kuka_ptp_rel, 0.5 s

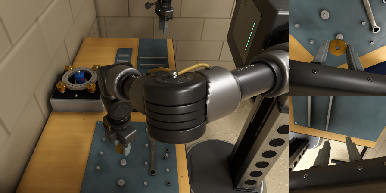R joints 117 58 -122 127 -75 6 -55, 410 -383 160, 0 0 -100, 50 -87 0, 36. L joints 102 40 -119 102 -67 4 19, 516 319 86, 0 0 -100, -75 66 0, 39. Torso joints 734. Base. Camera 399 752 727, 7 -73 -68, -100 -10 0

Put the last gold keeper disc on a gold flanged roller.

R: PTP_REL {A1 -0.72, A2 -0.08, A3 -0.21, A4 -0.20, A5 0.46, A6 -0.69, A7 -0.12}
L: PTP_REL {A1 -2.85, A2 -12.35, A3 3.72, A4 -2.23, A5 -0.74, A6 -0.22, A7 10.60}
L: GRIP(28.9)
SET_torso({t1 4.8})
